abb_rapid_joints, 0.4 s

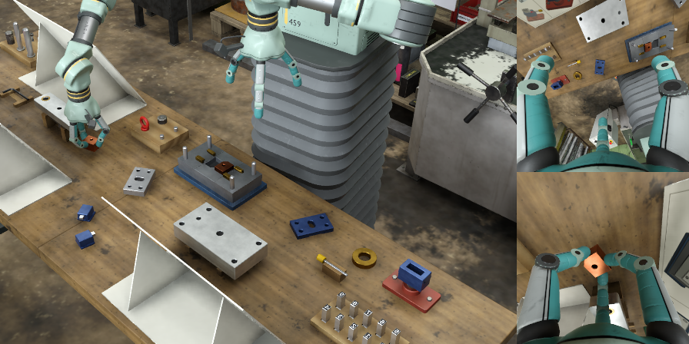R joints 85 60 -120 79 -103 65 -123, 479 -473 44, 0 0 -100, 55 -83 0, 30, tips 0 -30 146, 9 5 141, -24 14 146. L joints 115 27 -91 94 -109 123 -64, 478 109 430, 0 0 -100, 0 -100 0, 142, tips 0 82 147, 71 -41 147, -71 -41 147. Torso joints 504. Camera 1532 830 1243, -64 -44 -63, -57 82 1
T_ROB_R: MoveAbsJ [85.4,59.7,-120.2,79.3,-103.2,65.3,-122.7], vmax, fine, tool0;
T_ROB_R: g_MoveTo 29.6;
T_ROB_R: Set_thumb [0.0,-29.7,146.3];
T_ROB_R: Set_index [9.2,5.5,141.2];
T_ROB_R: Set_middle [-24.4,13.9,146.3];
T_ROB_L: MoveAbsJ [115.3,26.9,-90.5,93.9,-109.3,122.9,-63.8], vmax, fine, tool0;
T_ROB_L: g_MoveTo 142.1;
T_ROB_L: Set_thumb [0.0,82.0,146.6];
T_ROB_L: Set_index [71.1,-41.0,146.5];
T_ROB_L: Set_middle [-71.1,-41.0,146.5];
Set_torso [503.8];

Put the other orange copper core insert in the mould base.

T_ROB_R: MoveAbsJ [87.9,60.5,-120.5,82.1,-104.5,67.6,-120.0], vmax, fine, tool0;
T_ROB_R: g_MoveTo 14.8;
T_ROB_R: Set_thumb [0.0,-13.4,140.3];
T_ROB_R: Set_index [6.9,3.4,140.0];
T_ROB_R: Set_middle [-9.2,-5.4,136.6];
T_ROB_L: MoveAbsJ [115.3,27.0,-90.5,94.0,-109.3,122.9,-63.8], vmax, fine, tool0;
